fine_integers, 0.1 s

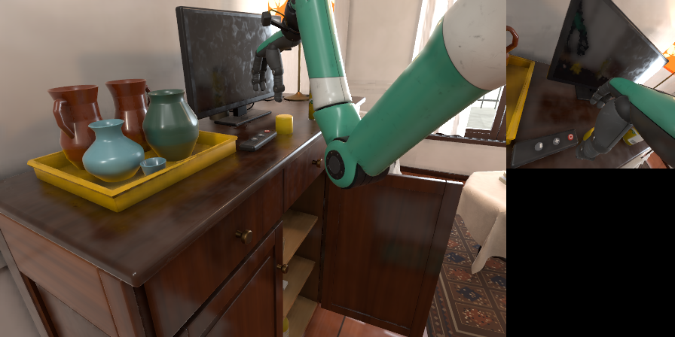R 584 -342 1193, 12 -6 -99, 82 -56 13, 100, tips 21 -2 153, 30 118 155, 6 118 155. Camera 179 407 1312, 49 -78 -39, -86 -51 -4
58405,-34181,119330,26797,14191,1260,9995,2134,-208,15317,2981,11827,15493,584,11826,15452

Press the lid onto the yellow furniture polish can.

57554,-38700,117595,27821,13510,567,10019,2150,-237,15312,2977,11851,15489,585,11850,15452
